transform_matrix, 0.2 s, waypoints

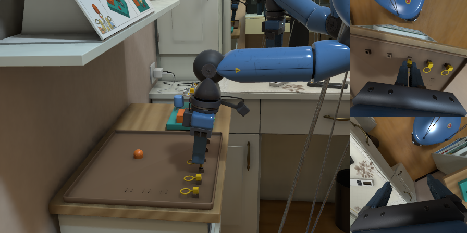R 334 -391 157, 0 0 -100, 0 100 0, 94. L 312 302 44, 13 5 -99, -34 94 0, 11. Base. Camera -92 1110 481, 47 -81 -34, -87 -48 -5
right matrix: -1.000 0.000 -0.001 0.334 0.000 1.000 0.000 -0.391 0.001 0.000 -1.000 0.157; gripper: 0.094
left matrix: -0.932 -0.336 0.133 0.312 -0.333 0.942 0.047 0.302 -0.141 -0.001 -0.990 0.044; gripper: 0.011
base: 0.000 0.000 0.000

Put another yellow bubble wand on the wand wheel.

right matrix: -1.000 0.000 0.000 0.334 0.000 1.000 0.000 -0.391 0.000 0.000 -1.000 0.157
left matrix: -0.941 -0.312 0.134 0.323 -0.309 0.950 0.043 0.284 -0.141 -0.001 -0.990 0.058; gripper: 0.000
